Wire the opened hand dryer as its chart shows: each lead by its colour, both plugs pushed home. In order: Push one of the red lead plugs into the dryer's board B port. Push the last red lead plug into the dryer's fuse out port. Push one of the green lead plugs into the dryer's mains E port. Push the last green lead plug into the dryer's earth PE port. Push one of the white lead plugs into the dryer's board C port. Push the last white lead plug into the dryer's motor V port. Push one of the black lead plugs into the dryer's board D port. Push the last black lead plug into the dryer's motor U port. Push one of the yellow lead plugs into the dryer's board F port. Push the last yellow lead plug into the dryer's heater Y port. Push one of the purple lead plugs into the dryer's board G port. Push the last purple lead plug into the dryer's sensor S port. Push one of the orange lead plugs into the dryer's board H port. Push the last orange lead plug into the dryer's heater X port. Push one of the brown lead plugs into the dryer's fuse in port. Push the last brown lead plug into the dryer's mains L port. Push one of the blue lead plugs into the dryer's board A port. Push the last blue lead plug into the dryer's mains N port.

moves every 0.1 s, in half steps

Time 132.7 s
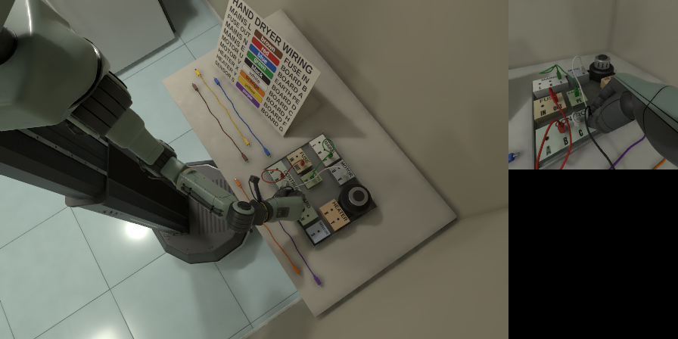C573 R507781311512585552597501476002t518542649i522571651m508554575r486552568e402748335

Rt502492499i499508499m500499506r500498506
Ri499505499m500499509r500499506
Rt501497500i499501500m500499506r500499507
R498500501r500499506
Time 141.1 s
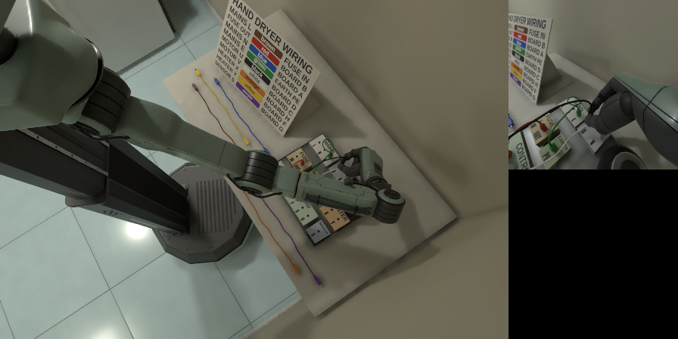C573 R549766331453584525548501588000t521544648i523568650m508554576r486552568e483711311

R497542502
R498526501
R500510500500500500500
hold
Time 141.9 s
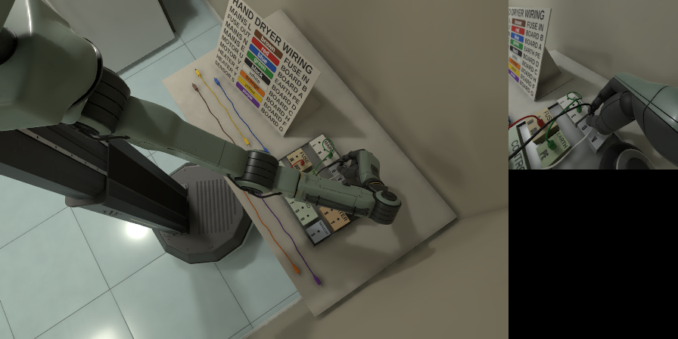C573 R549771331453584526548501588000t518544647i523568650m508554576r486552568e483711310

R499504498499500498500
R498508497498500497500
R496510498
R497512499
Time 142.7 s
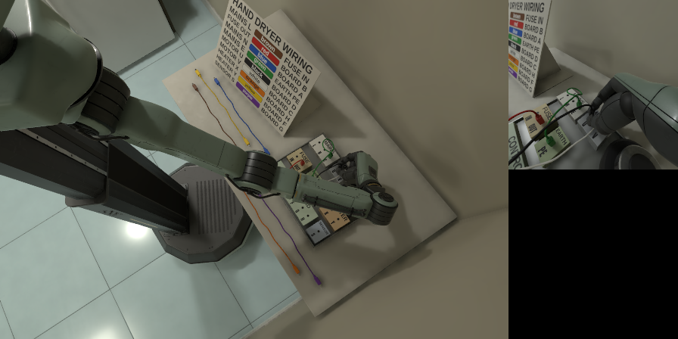C573 R549774331454585525548500587000t517545647i523568650m508554576r486552568e482712310

R497512499
R497516499
R500518500
R500522500
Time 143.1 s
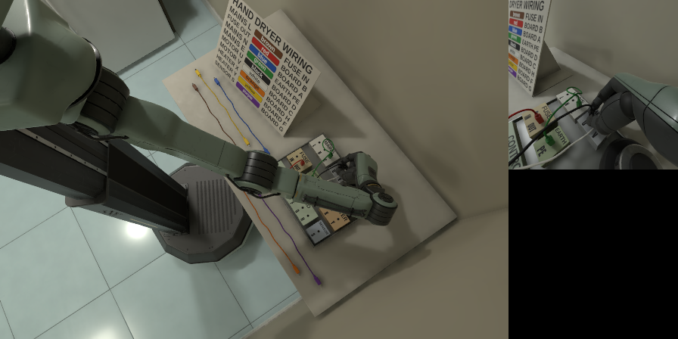C573 R549775331454585525548500588000t517545647i523568650m508554576r486552568e483711310

R497524499
R500502500
hold
R500502500
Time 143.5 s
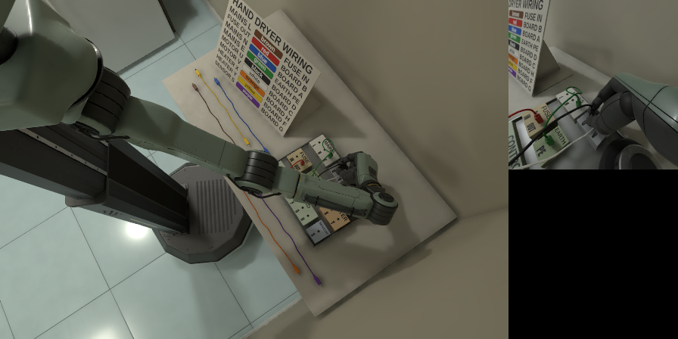C573 R549775331454585525548501588000t517544647i523568650m508554576r486552568e483711310

hold
hold
hold
R497502499
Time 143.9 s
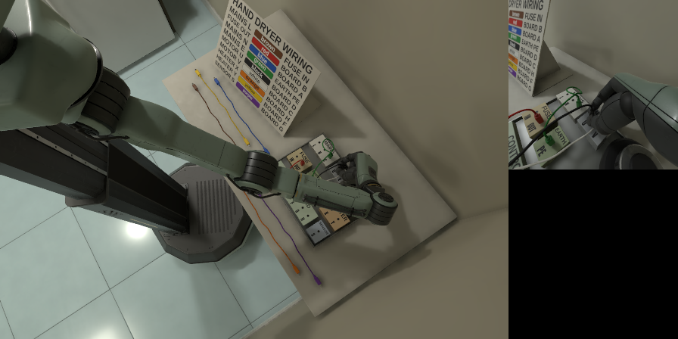C573 R549775331454585525548501588000t517545647i523568650m508554576r486552568e483711310

hold
R497504502
R499508503
R499512503
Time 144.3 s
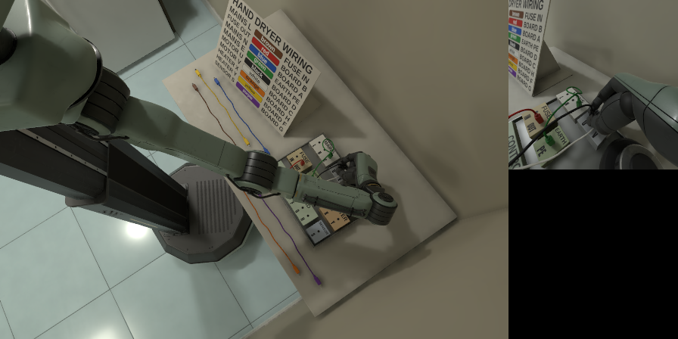C573 R549775331454586525548501588000t517545647i523568650m508554576r486552568e483711310

R499516503
R498518501
R501502502
R499502503
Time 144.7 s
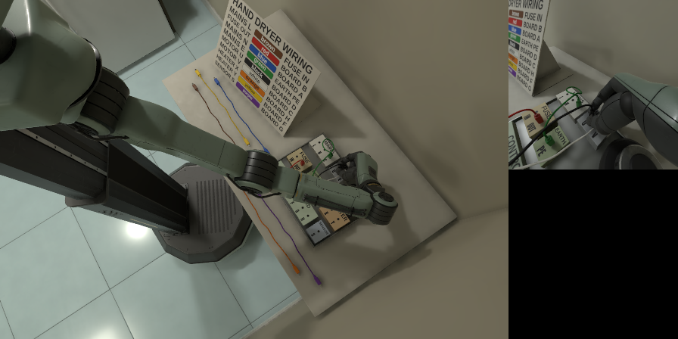C573 R549775331454585524548501588000t517544647i523568650m508554576r486552568e483711310

hold
hold
hold
hold
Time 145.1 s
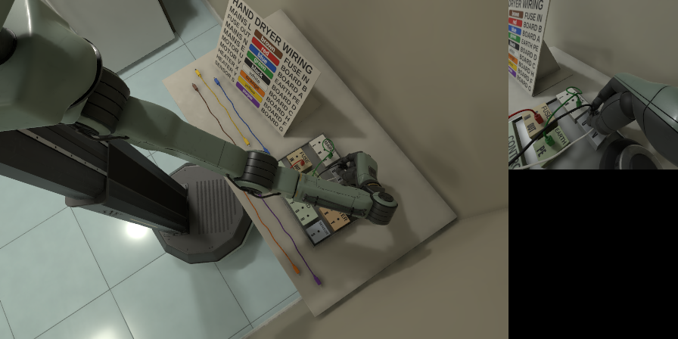C573 R549775331454585525548501587000t517544647i523568650m508554576r486552568e483711310

R499502503t507531487i505468484
Rt505523491i503476489m500500503r500498502
Rt504508498i501492497m500497506r500497508
Rt503496501i499504500m500499509r500499508
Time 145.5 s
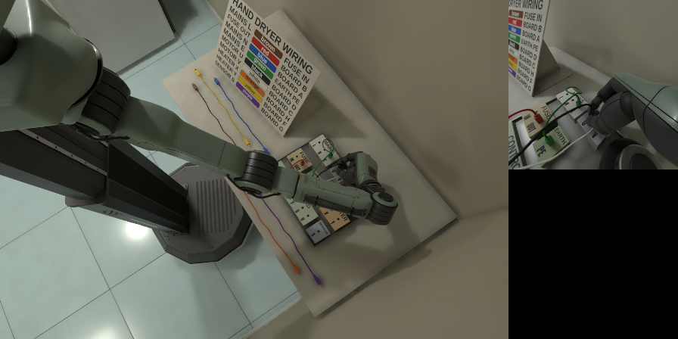C573 R549775331454585524548501587000t517544648i524569650m508552580r487549572e483712311

R498502504t502495501i497506500m500500507r500498510
Rt503494501i498505500m500501508
R498502501i498503500
Rt501496501i499500500
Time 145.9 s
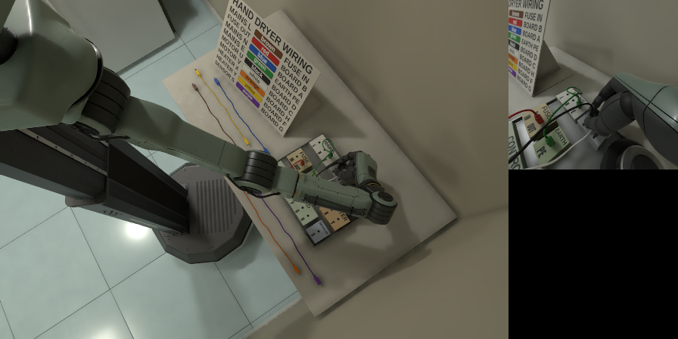C573 R549776331454585525548501588005t521539648i521574650m508552589r487548580e483712311

R500500500
R500494500
R500490500t499501500i500498500
R500492500t499506500i501495500
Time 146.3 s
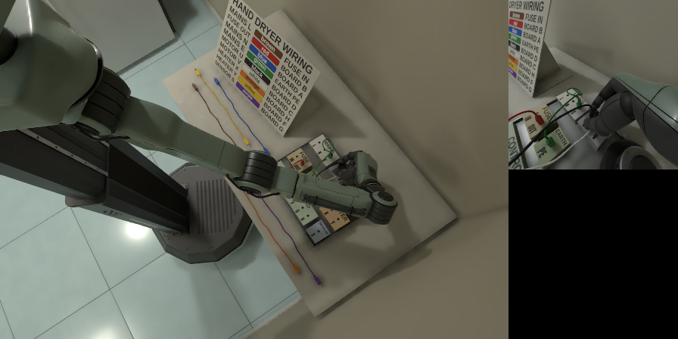C573 R549774331454585525548501587006t520538649i521572650m508552590r487548580e482712311

Rt499507500i501495500
Ri501494500
Rt500507498i501494498
Rt501520493i503480493m500500497r500501497
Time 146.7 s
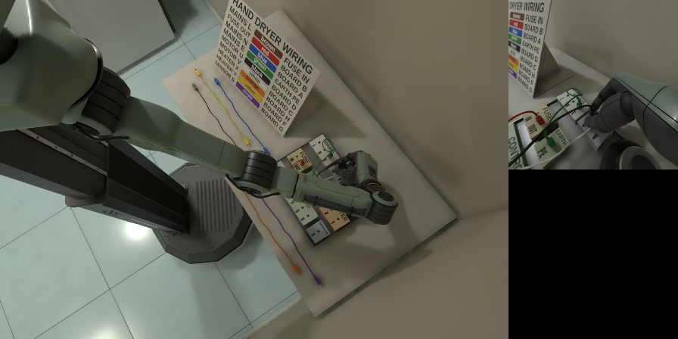C573 R549774331454585525548501587000t520542649i522569651m508552590r487548580e482712311

Rt503532487i505468486m500499496r500500496
Rt504536484i506465483
Ri506466483m500500496r500500497
Rm500500496r500500497
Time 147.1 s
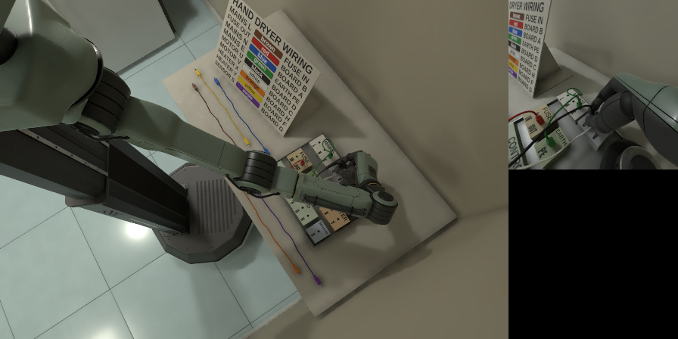C573 R549774331454585525548501587000t519543649i523567651m508552585r487549575e482712311

Rm500500496r500500497
Ri506466483m500500496r500500497
Rm500500496r500501497
hold
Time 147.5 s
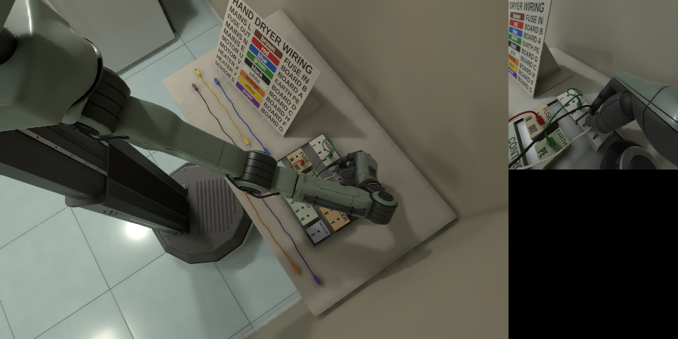C573 R548774331454585525548501588000t519543649i522567650m508552580r487549571e482712311

Rm500500497r500501497
hold
Rm500501498r500501497
hold
R500502500
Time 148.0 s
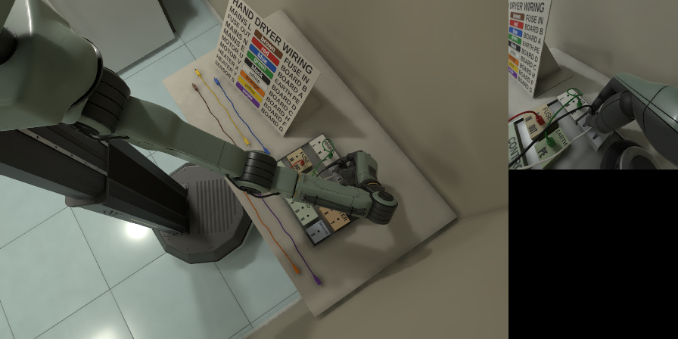C573 R548774331454585525548501588000t519543649i522567650m508553577r487550568e482712311

R500506500m500501499r500501499
R500510500
R500514500
R500518500
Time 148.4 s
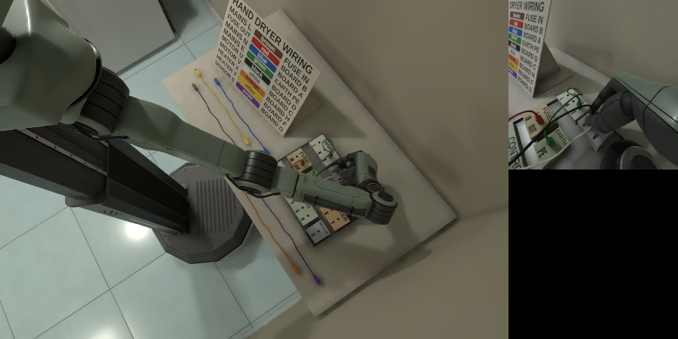C573 R549775331454585525548500588000t519543649i522567650m508554576r487551567e483712311

R500518500
R500502500
hold
hold
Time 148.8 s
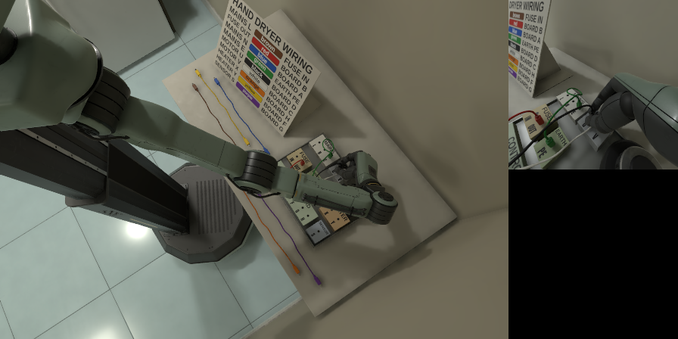C573 R549775331454585525548501588000t519543649i522567650m508554576r487551567e482712311

hold
hold
hold
Rt504534485i506467484r500500501
Rt503522491i504479490m500500502r500499504
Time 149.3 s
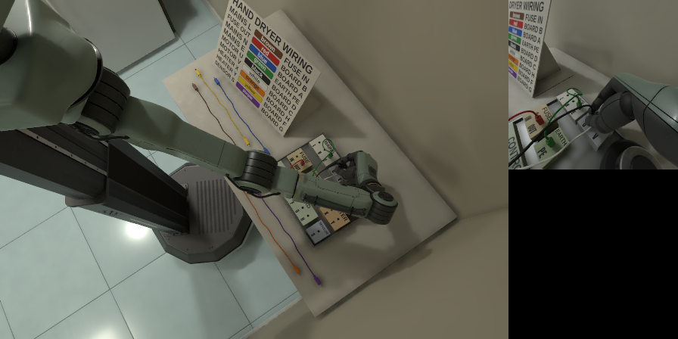C573 R549775331454585525548501587000t519543649i522567651m508554576r486551568e482712311

Rt501504498i500498498m500499509r500499508
Rt500494500i498508500m500497510r500497511
R500502500t500493500i499509500m499499510
Rt500493500i499509500m499500506r500499505
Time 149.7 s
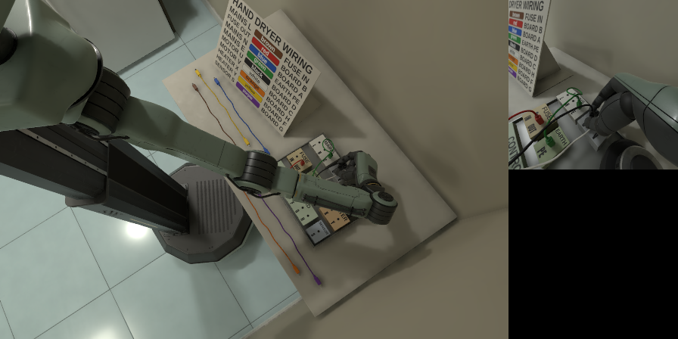C573 R549775331454585525548501587006t520538648i521575650m508552587r487548579e482712311

Rt500494500i500504500
Rt500498500i500501500
R502494499t500501500i500499500
R507476496
